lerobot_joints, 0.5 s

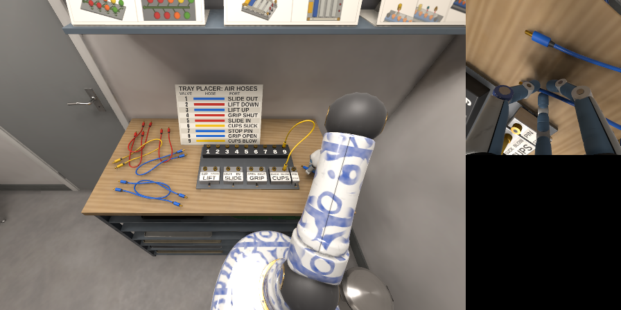R joints 15 40 -17 105 35 31 117, 518 -213 31, 21 2 -98, -97 -9 -21, 13, tips 0 -15 147, 12 7 147, -13 7 147. Torso joints 594. Base. Head 0 50. Camera 17 151 734, 64 0 -77, 0 -100 0
{"j1.pos": 15.0, "j2.pos": 39.9, "j3.pos": -17.2, "j4.pos": 104.6, "j5.pos": 35.5, "j6.pos": 31.4, "j7.pos": 117.4, "grip.pos": 9, "thumb_x.pos": 0.0, "thumb_y.pos": -14.6, "thumb_z.pos": 146.6, "index_x.pos": 12.2, "index_y.pos": 7.2, "index_z.pos": 146.5, "middle_x.pos": -12.6, "middle_y.pos": 7.1, "middle_z.pos": 146.5, "t1.pos": 593.7, "forward.pos": 0.0, "left.pos": 0.0, "turn_left.pos": 0.0, "pan.pos": 0.0, "tilt.pos": 50.0}

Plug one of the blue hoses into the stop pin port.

{"j1.pos": 14.9, "j2.pos": 39.9, "j3.pos": -17.2, "j4.pos": 104.6, "j5.pos": 35.4, "j6.pos": 31.4, "j7.pos": 117.4, "grip.pos": 31, "thumb_x.pos": 0.0, "thumb_y.pos": -30.1, "thumb_z.pos": 146.5, "index_x.pos": 26.3, "index_y.pos": 14.9, "index_z.pos": 146.8, "middle_x.pos": -26.1, "middle_y.pos": 14.8, "middle_z.pos": 146.3, "t1.pos": 593.7, "forward.pos": 0.0, "left.pos": -0.1, "turn_left.pos": 0.0, "pan.pos": 0.0, "tilt.pos": 50.0}
